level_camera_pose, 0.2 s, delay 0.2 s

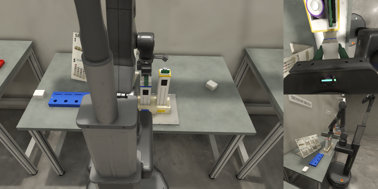R 35 698 777, 3 100 -1, -1 -1 -100, 46. Base. Camera 926, 1 72 70, 100 -2 0
R509674444503600499499499400046 B500500500

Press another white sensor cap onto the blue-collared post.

R509676445503600499499499400036
